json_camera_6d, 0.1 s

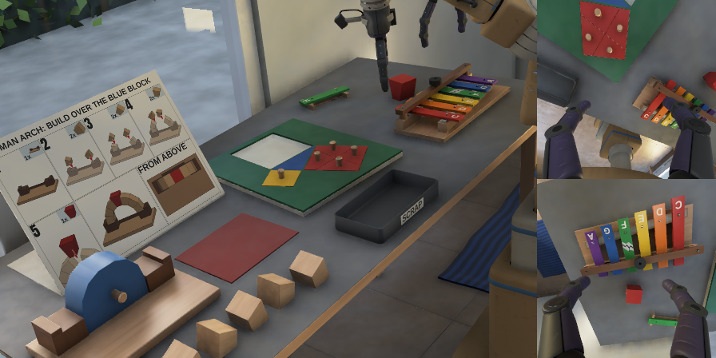R 420 -348 1775, 14 88 46, -81 37 -46, 107, tips 0 -62 146, 0 62 147. L 246 -228 1568, 20 83 52, 12 -55 83, 107, tips 0 62 146, 0 -61 147. Base. Camera 749, -13 -88 -46
{"right": {"position": [0.420, -0.348, 1.775], "rotation": [0.570, 0.307, -0.762, -0.810, 0.367, -0.457], "gripper": 0.107, "thumb": [0.000, -0.062, 0.146], "index": [0.000, 0.062, 0.147]}, "left": {"position": [0.246, -0.228, 1.568], "rotation": [-0.972, 0.103, 0.209, 0.120, -0.545, 0.830], "gripper": 0.107, "thumb": [0.000, 0.062, 0.146], "index": [0.000, -0.061, 0.147]}, "base": [0.000, 0.000, 0.000]}

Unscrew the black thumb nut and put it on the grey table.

{"right": {"position": [0.408, -0.322, 1.776], "rotation": [0.309, 0.407, -0.860, -0.942, 0.254, -0.218], "gripper": 0.092, "thumb": [0.000, -0.058, 0.146], "index": [0.000, 0.051, 0.147]}, "left": {"position": [0.233, -0.217, 1.565], "rotation": [-0.923, 0.370, -0.104, -0.291, -0.496, 0.818], "gripper": 0.092, "thumb": [0.000, 0.058, 0.146], "index": [0.000, -0.050, 0.147]}, "base": [0.000, 0.000, 0.000]}
